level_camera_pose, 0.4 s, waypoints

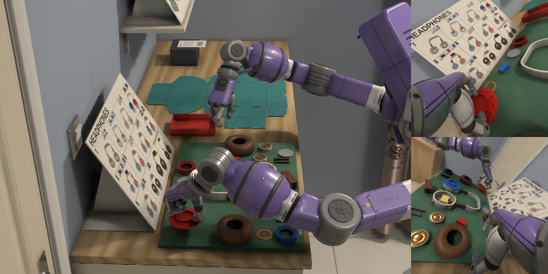R 33 895 1700, 1 100 0, -45 0 -89, 32, tips 15 14 108, 16 79 109, 6 44 74, -10 41 66. L -78 941 1277, 0 100 0, 85 0 -52, 26, tips 17 -19 107, 17 -74 107, 7 -45 63, -10 -42 56. Base. Camera 988, -1 48 87, 100 3 0
R508724675501600500455500411032t500500500i500500500m500500500r500500500 L480735569500600500585500448026t500500500i500500500m500500500r500500500 B500500500

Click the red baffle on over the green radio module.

L506730600498600500570501428010t500494499i501506498m500501501
